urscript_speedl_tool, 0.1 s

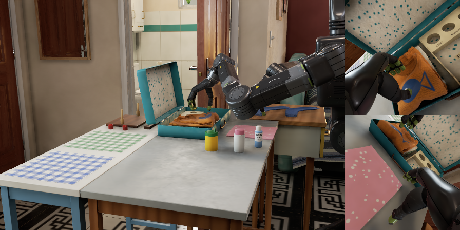R 365 395 1778, -5 100 0, -100 -5 -1, 96, tips 15 -12 123, 21 106 124, 4 106 125, -12 106 122, -28 105 102. L 124 341 1680, 1 100 0, 93 -1 -37, 50, tips 15 -14 124, 21 -80 125, 4 -79 125, -12 -80 122, -28 -82 109. Base. Camera 460, 0 22 98, 100 2 0

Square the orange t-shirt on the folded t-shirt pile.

speedl(in_tool([0.000, 0.000, 0.000, 0.00, 0.00, 0.00]), a=5) # right
rq_move(0) # right
set_thumb([0.000, 0.000, 0.000]) # right
set_index([0.000, 0.000, 0.000]) # right
set_middle([0.000, 0.000, 0.000]) # right
set_ring([0.000, 0.000, 0.000]) # right
set_little([0.000, 0.000, 0.000]) # right
speedl(in_tool([-0.004, -0.041, -0.021, -0.19, 0.01, 0.09]), a=5) # left
rq_move(124) # left
set_thumb([0.000, -0.026, 0.000]) # left
set_index([0.000, 0.000, 0.000]) # left
set_middle([0.000, 0.017, 0.000]) # left
set_ring([0.000, 0.000, 0.000]) # left
set_little([-0.001, 0.026, 0.001]) # left
set_base([0.000, 0.000, 0.00])
